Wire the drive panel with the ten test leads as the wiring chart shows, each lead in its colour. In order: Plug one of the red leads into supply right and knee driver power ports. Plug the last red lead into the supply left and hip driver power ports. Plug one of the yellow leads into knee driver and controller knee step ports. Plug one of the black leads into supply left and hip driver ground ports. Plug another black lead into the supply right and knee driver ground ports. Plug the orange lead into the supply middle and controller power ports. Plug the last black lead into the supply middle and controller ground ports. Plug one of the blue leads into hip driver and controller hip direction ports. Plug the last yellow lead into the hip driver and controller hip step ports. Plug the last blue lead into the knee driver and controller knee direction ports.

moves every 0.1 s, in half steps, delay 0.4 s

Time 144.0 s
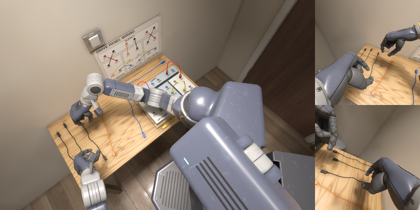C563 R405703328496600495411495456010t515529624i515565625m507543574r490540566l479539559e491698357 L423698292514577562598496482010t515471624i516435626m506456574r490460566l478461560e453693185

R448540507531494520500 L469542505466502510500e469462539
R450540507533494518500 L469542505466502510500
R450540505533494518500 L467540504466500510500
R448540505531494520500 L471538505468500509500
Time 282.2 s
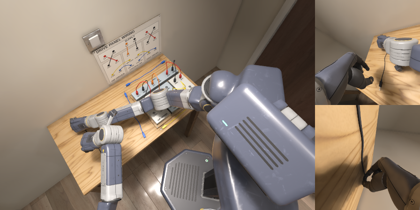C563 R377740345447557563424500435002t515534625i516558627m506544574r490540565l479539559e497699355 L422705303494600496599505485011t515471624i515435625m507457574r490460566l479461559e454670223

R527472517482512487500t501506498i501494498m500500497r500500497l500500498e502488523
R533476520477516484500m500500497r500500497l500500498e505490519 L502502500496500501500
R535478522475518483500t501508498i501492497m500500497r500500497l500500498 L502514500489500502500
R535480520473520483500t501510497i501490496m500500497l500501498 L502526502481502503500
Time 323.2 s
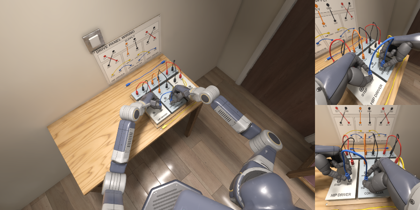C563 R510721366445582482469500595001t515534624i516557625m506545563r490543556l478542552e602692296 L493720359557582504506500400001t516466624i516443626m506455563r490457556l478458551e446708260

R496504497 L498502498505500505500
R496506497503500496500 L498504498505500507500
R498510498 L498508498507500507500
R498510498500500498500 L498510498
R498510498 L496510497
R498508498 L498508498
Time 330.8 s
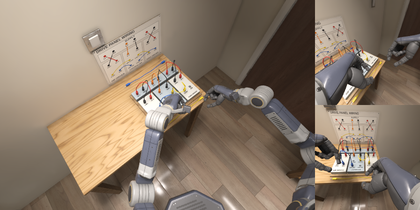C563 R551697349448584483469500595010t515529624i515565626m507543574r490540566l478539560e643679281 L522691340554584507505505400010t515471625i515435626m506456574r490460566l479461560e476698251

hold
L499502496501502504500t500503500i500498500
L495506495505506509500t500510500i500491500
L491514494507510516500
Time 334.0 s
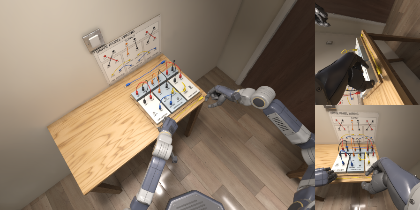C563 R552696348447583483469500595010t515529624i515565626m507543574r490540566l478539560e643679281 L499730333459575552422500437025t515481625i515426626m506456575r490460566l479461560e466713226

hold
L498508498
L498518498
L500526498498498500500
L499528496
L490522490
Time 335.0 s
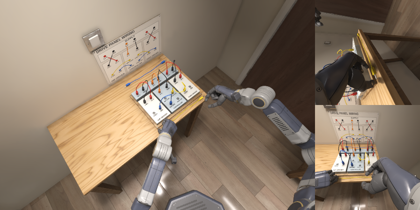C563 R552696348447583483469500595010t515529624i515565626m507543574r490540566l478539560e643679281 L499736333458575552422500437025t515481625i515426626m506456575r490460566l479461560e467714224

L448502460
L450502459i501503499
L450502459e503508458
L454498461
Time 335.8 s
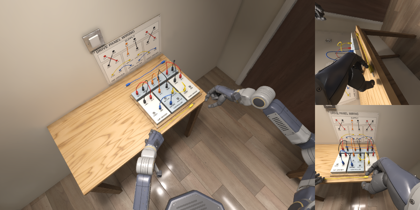C563 R552696348447583483469500595010t515529624i515565626m507543574r490540566l478539560e643679281 L481738319459574552422500438026t515481625i515425625m506456575r490460566l479461560e469720206

L504484503500474502500t500495500i500504500
L507494505500468502500t500495500i500506500
L507498505501466504500t500495500
L506500503501464504500t500495500
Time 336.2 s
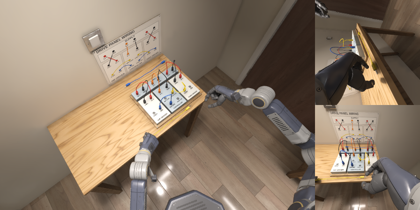C563 R552696348447583483469500595010t515529624i515565626m507543574r490540566l478539560e643679281 L475733314456574551424500435023t515480625i515427625m506456575r490460566l479461560e470720202

L506500503501464504500t500495499i500505499m500500499r500500499
L505500505499464504500t500498500i500501500m501500500r500500499
L505500507500464502500r500501500
L505498505502464502500i499499500r500500501
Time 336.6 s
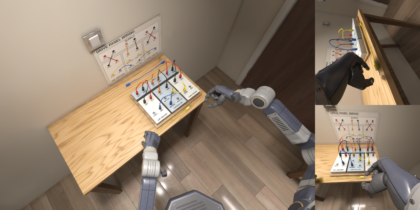C563 R552696348447583483469500595010t515529624i515565626m507543574r490540566l478539560e643679281 L476732315444573538442498419014t515474625i516434626m506456575r490460566l479461560e473721205

L505498505501464504500
L505500505501464504500
L505500505501464504500
L503500507502464502500r500500499
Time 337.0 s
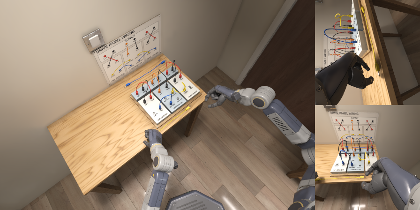C563 R552696348448583483469500595010t515529624i515565626m507543574r490540566l478539560e643679281 L477733316434572521467497406010t515471624i516435626m507456574r490460566l479461559e474720213

L503500507502464502500
L503500505499464504500
L503500505499466504500
L503500507502466502500
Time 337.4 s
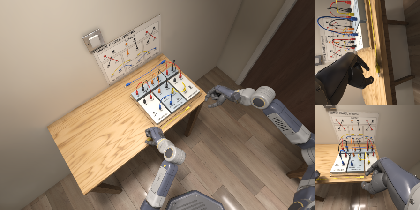C563 R552696348447583483469500595010t515529624i515565626m507543574r490540566l478539560e643679281 L478733317428570502494497400010t515471625i515435625m507456574r490460567l479461559e475717224

L503500507502464502500
L503498505500464502500
L501498504500464502500
L501500504499466504500
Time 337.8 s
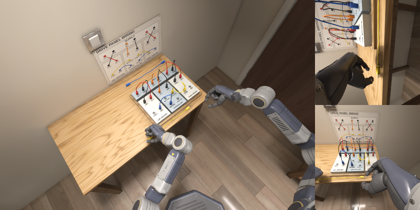C563 R552696348447583483469500595010t515529624i515565626m507543574r490540566l478539560e643679281 L478733318429568483521498402010t515471625i515435625m507456574r490460566l479461559e478712235

L501500504501468504500
L499500504502474502500
L500500502500482500500
L500498498500490500500
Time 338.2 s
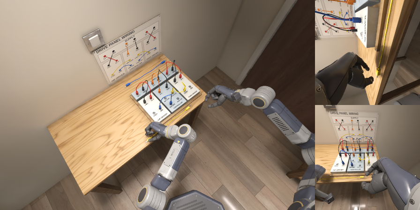C563 R552696348447583483469500595010t515529624i515565626m507543574r490540566l478539560e643679281 L479733319435567464547498412010t515471625i515435625m507456574r490460566l479461559e485706246

hold
hold
Le493494505
Le484486511
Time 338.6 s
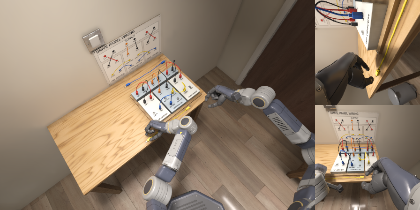C563 R552696348447583483469500595010t515529624i515565626m507543574r490540566l478539560e643679281 L480733320441566453562499422010t515471625i515435625m507456574r490460566l479461559e491700253

Le477478516
Le474472518
Le474470518
Le476468518
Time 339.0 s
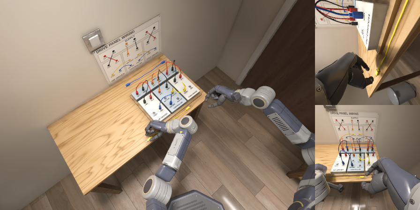C563 R552696348447583483469500595010t515529624i515565626m507543574r490540566l478539560e643679281 L480733320441566453562500422010t515471625i515435625m507456574r490460566l479461559e490699253

Le480466521
Le482464519
Le485464518
Le487462518
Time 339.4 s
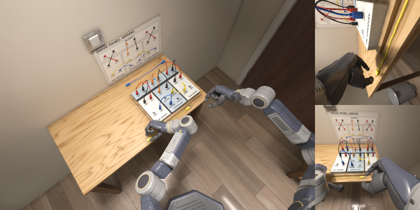C563 R552696348447583483469500595010t515529624i515565626m507543574r490540566l478539560e643679281 L480733320441565453562500422010t515471625i515435625m507456574r490460566l479461559e485694257

Le491462519
Le493460519
Le498468514
hold
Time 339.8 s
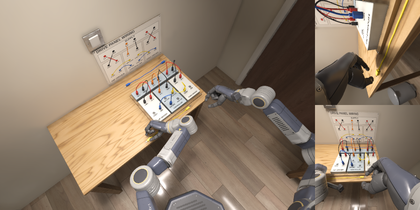C563 R552696348447583483469500595010t515529624i515565626m507543574r490540566l478539560e643679281 L480733320441565453562500422010t515471625i515435625m507456574r490460566l479461559e480687260

hold
hold
L498506498500498500500
L498514498500496500500
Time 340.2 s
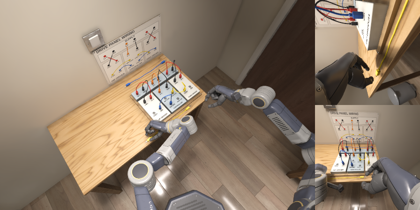C563 R552696348447583483469500595010t515529624i515565626m507543574r490540566l478539560e643679281 L480733320441565453562500422010t515471625i515435625m507456574r490460566l479461559e478679264

L498522498502494500500
L498528498502494500500t500495500i501504500m499500500
L499524496t500494500i501505500
L498516498
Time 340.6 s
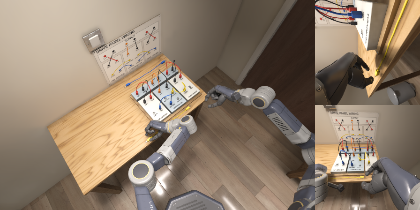C563 R552696348447583483469500595010t515529624i515565626m507543574r490540566l478539560e643679281 L480734320442565452563499423010t515471625i515435625m507456574r490460566l479461559e479679264

L498508498t500495500i500505500
L498504498t500495500i500505500
Lt500499500i500503500
Lt501493498i501506498m500500499
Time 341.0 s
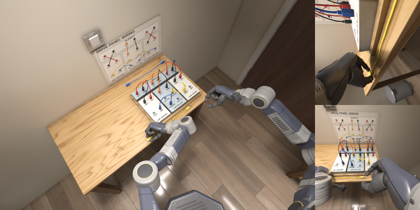C563 R552696348447583483469500595010t515529624i515565626m507543574r490540566l478539560e643679281 L480739319443565450566500425006t515468625i516438625m506456574r490460566l479461559e482681264

L499502496t502487495i502512495m500500497r500500497l501499498
L499500496t502482493i503517493
L499496496m500500497r500500497l501500497
L499490496500500498500t502483494i503518493m500500497r500500497l500500497
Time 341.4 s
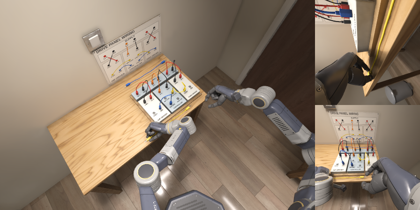C563 R552696348447583483469500595010t515529624i515565626m507543574r490540566l478539560e643679281 L480740320443566451566500424002t515465625i516441626m506456574r490460566l479461559e483682264

L493480493503500494500t501488497i502512496m500500497r500500497
L488472488508500489500t501493498i502508498m500500497r500500497l500500498
L479472482515500482500i501508498m500500497r500500497l501499498
R498498498 L472476477518500477500t501491497i501509497m500500497l501499498e416498469
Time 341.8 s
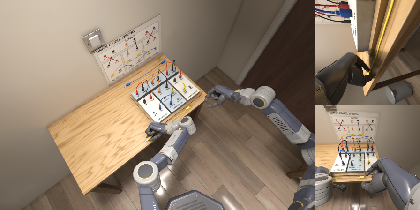C563 R552696348447583483469500595010t515529624i515565626m507543574r490540566l478539560e643679281 L480740320443566451566500424000t515463624i516442625m506456572r490460563l479461557e483682264

L466478474521500475500t501489496i501511496m500500497r500499498l500499498e414500460
R498498498 L466478474521500473500t501487496i502513495m500500497r500499498l500499498
R491502494503500496500 L468480472521500473500t502486495i503514495m500500497
R481506491506498491500 L466482472523500474500t502484494i503515494r499499499l500499499
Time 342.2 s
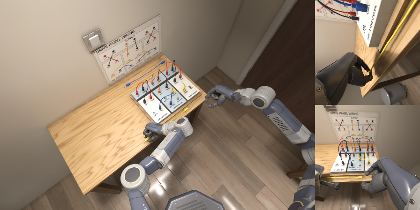C563 R552696348447583483469500595010t515529624i515565626m507543574r490540566l478539560e643679281 L478735318448573455565500424000t515464625i516441626m506456568r490460560l479460554e472681261

R464514485509494483500 L466484472523500472500t502482493i503517493m500499498r499499499
R447520478512494476500 L466486472521500471500t502484495i502515494l500499499
R436526474515492470500 L466490472521502473500t502487496i502514495r500499499e453518421
R434528474518492469500 L466492474521502473500t502488497i502512496r500498499
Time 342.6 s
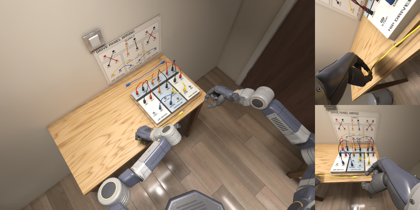C563 R552696348448584484469500595010t515529624i515565626m507543574r490540566l478539560e643679281 L471731313464588469565499424000t515464624i516442625m506456565r490459557l479459552e454682250

R434528474518492469500e441468548 L466494472521500473500t501492498i500508498
R434530474518492469500e430468549 L466494472523500474500r500499500
R434530474518492469500e421474545 L468492472523500472500i500509497
R432530474516492468500e412480539 L468494472521500471500m500501501l500501501
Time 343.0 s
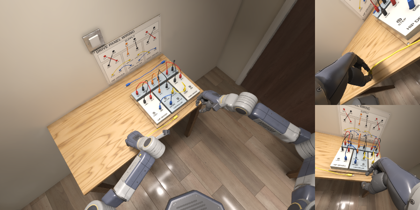C563 R540702344467594490463497593010t515529624i515565626m507543574r490540566l478539560e637675288 L464729307486598487564499423000t515463624i517442626m506455563r490458556l478458551e442687233

R434530474516492468500e405478534 L466496472521500473500
R434530474518492469500e398480526 L468498472523502474500
R434532472518492469500e395484518 L468500472523502474500
R434532472518492469500e391486509 L468504474523500474500
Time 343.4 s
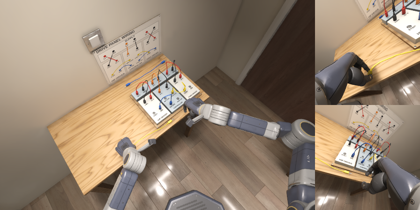C563 R528708340488599500457494590010t515529624i515565626m507543574r490540566l478539560e623668298 L458728303505600502564499423001t515463625i516441626m506455563r490457556l478458551e437694212

R436532474518492469500 L470510474523500472500
R436532474516490468500 L470512472521502471500
R436534474516490468500 L470512474521502473500e530512446
R436534474517492471500 L474510477520500477500e528510458
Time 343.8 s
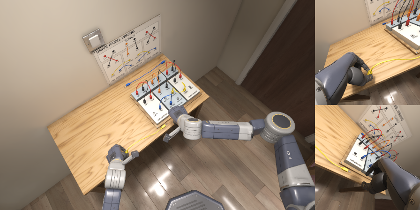C563 R512716334514598515450494586010t515529624i515565626m507543574r490540566l478539560e601664304 L451727297527594521563499422000t515464625i516441626m506456563r490457556l478459552e440700192

R438532473517492471500 L481508482515500482500e523508472
R443530476515492472500 L488504488510500488500e513506486
R458524482512494480500 L495502493e505502495
R474514487508496487500
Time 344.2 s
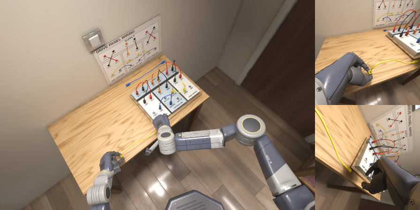C563 R498724329536589528443497582010t515529625i515565626m507543574r490540566l478539560e576663301 L445730292546582535562499421000t515464625i516441626m506456563r490457556l478459552e448705178

R489504494 L504498499500500500500
hold
hold
hold
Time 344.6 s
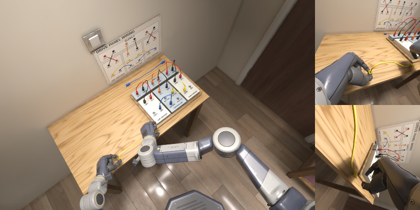C563 R487729325550577539439500579010t515529624i515565626m507543574r490540566l478539560e555665291 L442731290552575541562500422000t515464625i516441626m506456563r490457556l478459552e452706173

hold
hold
R504500499 L504498499
R506498499 L506498501
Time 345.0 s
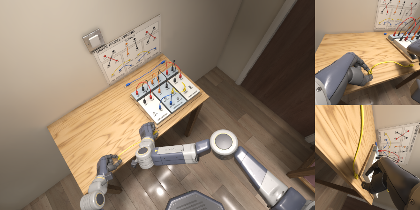C563 R486730325551576540438500579010t515529625i515565626m507543574r490540566l478539560e552666289 L442731290552575541562500422000t515464625i516441626m506456563r490457556l478459552e452706173

R506498499
hold
hold
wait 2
R500504498500496498500
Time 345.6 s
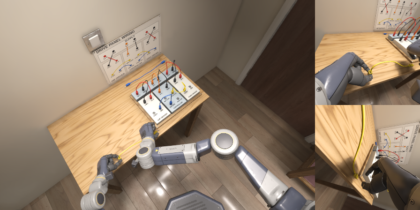C563 R487730325551577540438500579010t515529625i515565626m507543574r490540566l478539560e553666289 L443731290552575541562500422000t515464625i516441626m506456563r490457556l478459552e452706174

R496512499500494498500
R496524499500494500500
R498532500502494500500
R500534500502496500500
R500530498t500505500i500495500
R502520498i500494500
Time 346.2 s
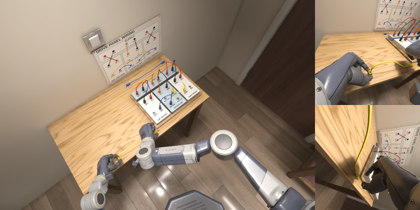C563 R486732325550576541436501577010t515529625i515565626m507543574r490540566l478539560e552667289 L443731290552575541562500422000t515464625i516441626m506456563r490457556l478459552e452706174

R502512498t500505500i501494500
Rt500505500i501494500
Rt500505500i501494500
Rt500501499i500497499
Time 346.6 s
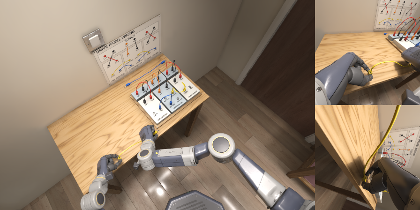C563 R485739325549576543434500575007t515531625i515563626m507543574r490540566l478539560e552671287 L443731290552575541562500422000t515464625i516441626m506456563r490457556l478459552e452706174

Rt501507498i502491497m500500499r500500499l500500499
Rt502513495i503486494m500500497r500500497l501500497
R504498499t502518494i503482493 L502496498
R504488499m500500497r500500497 L504490501
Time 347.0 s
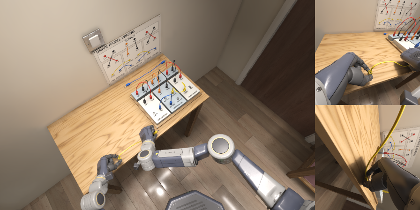C563 R485740325549576543434500575002t515534625i516559627m507543574r490540566l478539560e551672287 L443731290552575541562500422000t515464625i516441626m506456563r490457556l478459552e452706174

R506472503497502504500i503482493m500500497r500500497l501501497e506482511 L507478505500502500500
R508446514496506511500t501512496i502488496m500500497e518470524 L513456517500504500500
R512424524495510517500t501508498i501492498m500500497r500500497e531464532 L521436528500508500500
R516412533492512523500m500500497r500500497l500500498e540456538 L529424540500512500500
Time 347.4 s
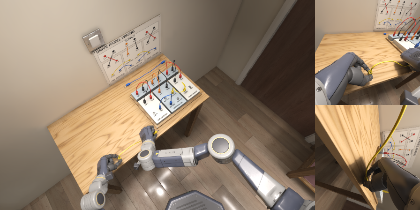C563 R485740325549576543434500575000t515536624i516557626m507543571r490540563l479539557e552672287 L443730290552575541562500422000t515464625i516441626m506456563r490457556l478459552e452706174

R519404540491514525500i501491497m500500497l500500498 L534414547502512500500
R519402542491516527500m500500497r500501498 L534408549502512500500e444448561
R519402540491516529500 L534408549500514500500e446440565
R521402540493516529500i501492497m500501498l500501499 L534410547500514500500e455440571
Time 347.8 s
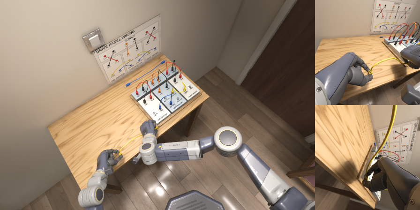C563 R487727329544582538438496579000t515535624i516557626m507544568r490540560l479540555e556666292 L446720295554575538558499419000t515464625i516441626m506456563r490457556l478459552e446703177

R521402542493516527500r499501499 L534410547502512500500e465442573
R519402540491516527500 L534410549502512500500e471438574
R521406540491516529500 L536412549500514500500
R523414545491516527500r500502499 L537418553500514500500
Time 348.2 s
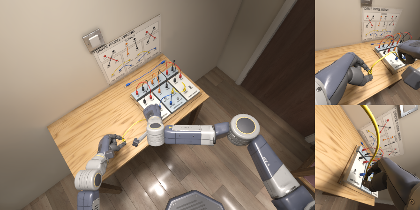C563 R489709337531591529448491585001t515535625i516557626m507544565r491540558l479540553e567656299 L452703305557576533551500414000t515464625i516441626m506456563r490457556l478459552e434692191

R527426552491514527500 L540432558502512500500
R532452561493514527500 L545456569502512500500
R538474572493514527500e531502508 L551480580500512500500e521466587
R541490578493514527500e530506505 L554494587500512500500e531472589
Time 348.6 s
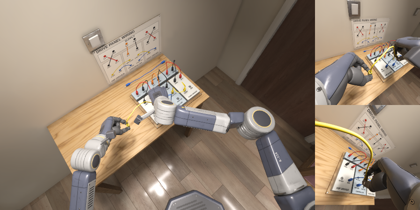C563 R493686347511598519463486592001t515535625i516557626m507545564r490541557l479541552e575649302 L460681317560576526541500409000t515464625i516441626m506456563r490457556l478459552e427678207

R542496581493516527500 L554502587502512500500t502489496i502511496e539480586
R538510570493516527500 L549514578502510500500t502488496i502513495m500499499e544490575
R531524554493514525500 L543530565502510500500t502486495i502514495l500499499
R519552532493514525500 L531558542502512500500t502484494i503516494
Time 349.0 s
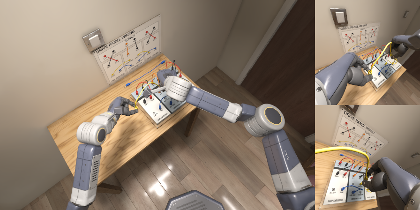C563 R499677362493599512476486596001t515535625i516557626m507545564r490543557l479541552e582647304 L470673333562576520531499405000t515464625i516441626m506456563r490457556l478459552e429668225

R506576511493514527500t502509497l500501500 L518584522502512500500t502483493i503517493
R498592500493516529500 L511598508500512500500t502485495i503515494
R495598495493516527500 L509602504500512500500t501488496i502513495e524544504
R495600493491514527500 L510604502502512500500t502485495i503515494
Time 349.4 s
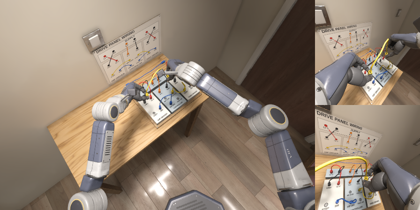C563 R505680376475596508490489599001t515535625i516557626m507545564r490543557l479541552e587651305 L481678349564575514522500402000t515464625i516442625m506455563r490457556l478458551e438666242

R497596491491514527500e511562484 L510600502502510500500t502483494i502516494
R499586494494512521500e507548485 L508588501500508500500i502517494
R499570494497508516500 L506574501500506500500
R499548496499504508500 L504550499500504500500i503517493
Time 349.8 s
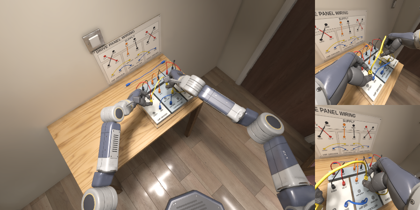C563 R504701376456590506503494600001t515535624i516557626m507545564r490543557l478542552e592666303 L483700352565575508513500401000t515464624i516442625m506455563r490457556l478458551e444676244

R500526498500502502500 L502526498t502488496i502512495
R500510498 Lt502489497i502510496
L500500498t501492498i501507498
hold
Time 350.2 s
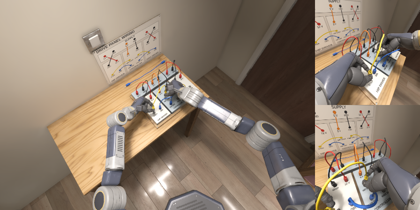C563 R503717375444583506511500599001t515535624i516557626m507545564r490543557l478542552e594677300 L484717352566575504507500400000t515464624i516442626m506455562r490457556l478458551e450684245

Lm500500501l501501501
hold
L501498496500500502500
R500500498 L501502496
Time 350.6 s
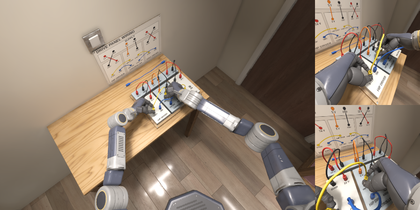C563 R503721375444582507512500599001t515535624i516557626m507545564r490543556l478542552e593679299 L484721352566575504506500400001t515464625i516442625m506455563r490457556l478458551e451685246

R500502498502500498500 L501504496502500502500
R501506496 L503508496501500504500
R499508496 L502512498501500504500
R500510498 L502512498
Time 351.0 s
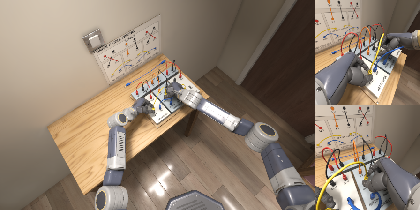C563 R503721375444582507512500599001t515535624i516557626m507545564r490543556l478542552e593679299 L484721352565576504506500400001t515464625i516441626m506455563r490457556l478459551e451685246

R502510498 L501510496
R502508498 L501508496
R500506498 L500506498
R500504498t501509498i502490497 L502502498
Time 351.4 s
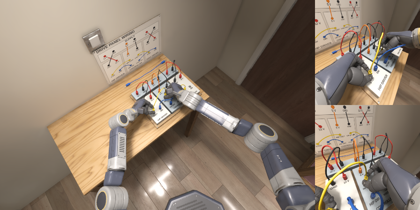C563 R502722375445583507512499599001t515535624i516557626m507545564r490543556l478542552e593680299 L484723352564577505506501400001t515464625i516441626m506455563r490457556l478459551e451686245

R500502498500500500500
Rt501511497i502489496l500500499
Rt501513496i502487495
Rt502519493i503482492 Lt500490497i502511496r500501501
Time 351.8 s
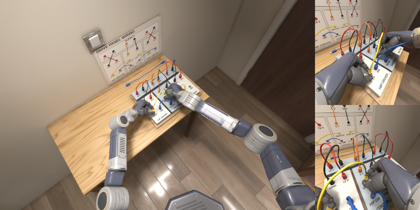C563 R502724375445583508512499599001t515535624i516557626m507545563r490543557l478542552e592681299 L484725352564577505506501400001t515464625i516441626m506455563r490457556l478459551e452687245

R502500498t503531486i505470485m500500501l501499501 Lt501484494i503517493m500501501
Rt506542476i508460474 L502498498t502476490i505524489
Rt506542476m499500500 Lt502479492i504520492m500500499r500499499
Ri508460473l500501499 L502500498
